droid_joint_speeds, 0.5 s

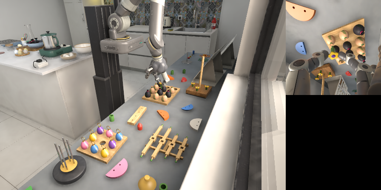R joints -4 38 -28 135 -102 -40 -49, 404 -69 963, 3 26 -96, -90 42 8, 24, tips 0 -25 176, 30 116 163, 0 22 178, -30 115 164. Torso joints 922. Base. Camera 840 -1044 1451, -45 76 -48, 87 49 -3

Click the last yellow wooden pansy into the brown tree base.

[-0.23, -0.13, 0.20, 0.12, 0.40, 0.29, 0.50, 0.94, 0.000, 0.000, 0.000, 0.000, 0.000, 0.000, 0.000, 0.000, 0.000, 0.000, 0.000, 0.000, 0.000, 0.000, 0.000, 0.000]
